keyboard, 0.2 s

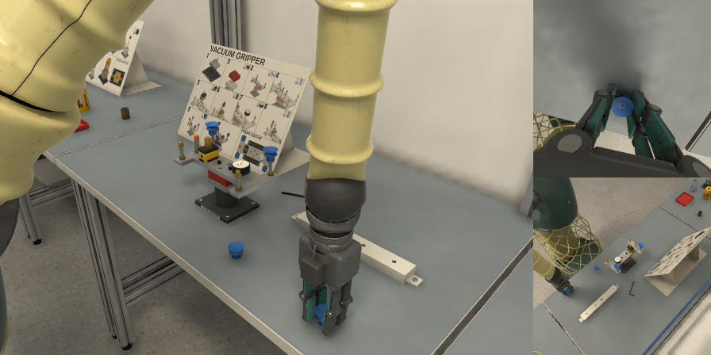R 91 550 539, 0 100 0, 71 0 -70, 28. Camera 576, 0 48 87, 100 1 0

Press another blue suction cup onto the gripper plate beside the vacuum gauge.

> r2 x28
